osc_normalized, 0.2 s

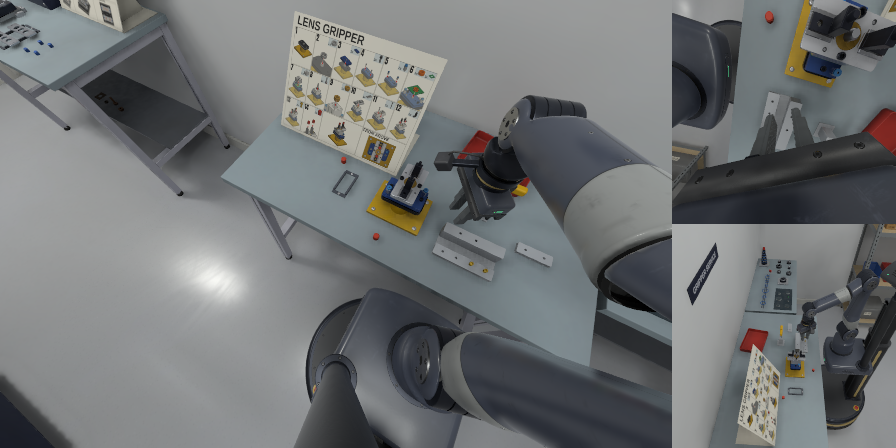R 336 89 156, 0 1 -100, 84 55 1, 24. Base. Head 30 64. Camera -6 185 611, 38 22 -90, 50 -87 0

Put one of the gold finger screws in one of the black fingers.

[-0.039, -0.194, -0.136, -0.005, -0.005, -0.397, 0.56, 0.000, 0.000, 0.000, 0.000, 0.000]
